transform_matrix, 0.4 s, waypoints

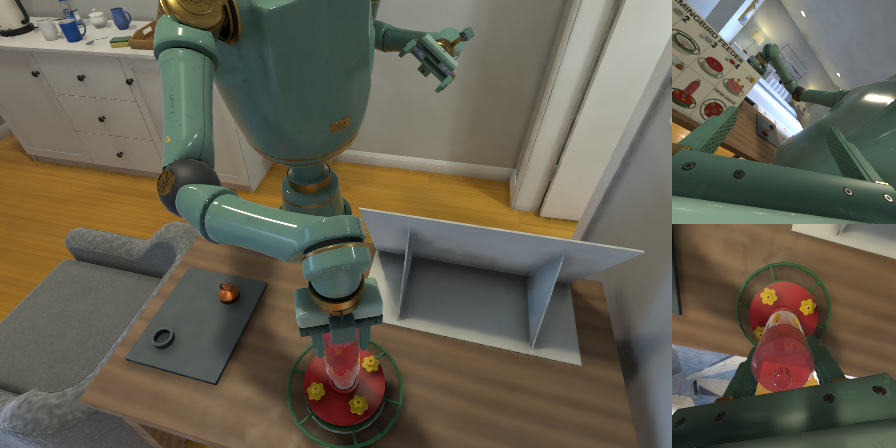R 525 -371 169, 0 -1 -100, 57 82 0, 55. L 205 221 306, 30 -95 8, -80 -20 57, 110. Base. Camera 767 -571 715, -55 47 -69, 69 72 -6
right matrix: -0.821 0.570 0.000 0.525 0.570 0.821 -0.005 -0.371 -0.003 -0.004 -1.000 0.169; gripper: 0.055
left matrix: 0.520 -0.799 0.302 0.205 0.236 -0.205 -0.950 0.221 0.821 0.566 0.082 0.306; gripper: 0.110
base: 0.000 0.000 0.000

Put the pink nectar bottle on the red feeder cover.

right matrix: -0.026 1.000 0.005 0.522 1.000 0.026 -0.010 -0.371 -0.010 0.004 -1.000 0.163; gripper: 0.044
left matrix: 0.521 -0.799 0.302 0.206 0.236 -0.204 -0.950 0.221 0.820 0.566 0.082 0.306
base: 0.000 0.000 0.002
